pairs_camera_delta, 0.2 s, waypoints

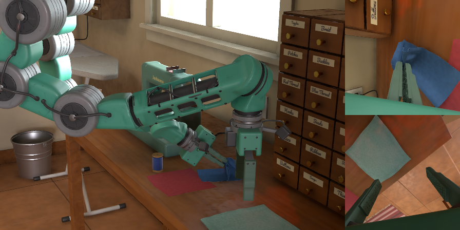R 160 153 1172, 0 96 29, 3 29 -96, 104. L 165 151 1619, 79 52 31, -58 80 14, 5. Base. Camera 659, 0 -96 -29

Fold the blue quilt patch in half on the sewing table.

R: position x=+0 y=+0 z=+0 rotation rx=+0.0 ry=+0.0 rz=+0.0 | L: position x=-30 y=+11 z=-3 rotation rx=-1.0 ry=-0.2 rz=-1.1 grip=-5 | base forward=+0 left=+0 turn_left=+0.0
